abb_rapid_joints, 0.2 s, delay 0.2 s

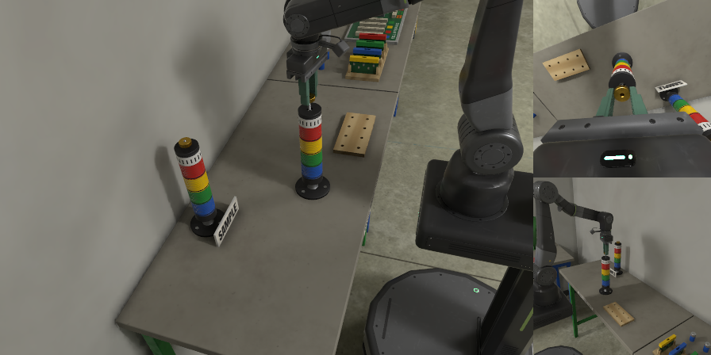R joints -7 16 91 0 73 -160, 467 -13 311, 0 0 -100, 21 98 0, 27. Torso joints 520. Base. Camera 200 856 911, 31 -66 -69, -94 -34 -10
MoveAbsJ [-7.5,16.1,90.8,-0.2,73.1,-160.1], vmax, fine, tool0;
g_MoveTo 27.5;
Set_torso [519.7];
Set_base [0.0,0.0,0.0];

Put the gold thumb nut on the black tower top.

MoveAbsJ [-7.4,16.3,91.1,-0.2,72.5,-160.1], vmax, fine, tool0;
g_MoveTo 17.7;
Set_base [0.1,0.1,0.0];
